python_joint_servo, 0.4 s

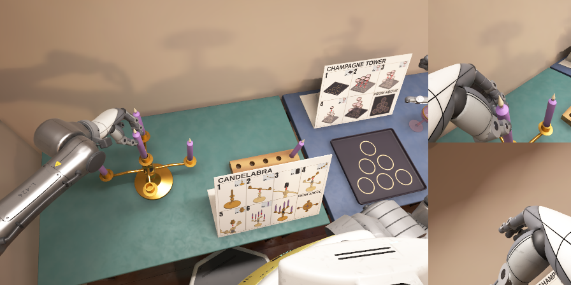R joints -17 37 79 116 -84 62 -138, 316 -593 558, 86 51 -11, 51 -80 30, 104, tips 9 -10 133, 25 112 135, 7 113 135, -11 113 131. L joints 89 74 -85 119 104 -33 32, 600 132 398, -23 -38 -89, -82 58 -4, 14, tips 16 -33 134, 25 -63 135, 7 -62 135, -11 -47 60. Torso joints 858. Base. Camera 185 171 1123, 36 -28 -89, -50 -86 7
right.servo_j([-0.299, 0.638, 1.387, 2.031, -1.458, 1.077, -2.406])
right.gripper.move(0.104)
right.move_thumb(0.009, -0.010, 0.133)
right.move_index(0.025, 0.112, 0.135)
right.move_middle(0.007, 0.113, 0.135)
right.move_ring(-0.011, 0.113, 0.131)
left.servo_j([1.547, 1.298, -1.478, 2.081, 1.813, -0.568, 0.562])
left.gripper.move(0.014)
left.move_thumb(0.016, -0.033, 0.134)
left.move_index(0.025, -0.063, 0.135)
left.move_middle(0.007, -0.062, 0.135)
left.move_ring(-0.011, -0.047, 0.060)
torso.move(0.858)
base.move(0.000, 0.000, 0.000)

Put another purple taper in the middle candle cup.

left.servo_j([1.536, 1.294, -1.483, 2.080, 1.798, -0.558, 0.564])
left.gripper.move(0.000)
left.move_thumb(0.014, -0.046, 0.130)
left.move_index(0.024, -0.059, 0.133)
left.move_middle(0.006, -0.054, 0.131)
left.move_ring(-0.011, -0.046, 0.060)
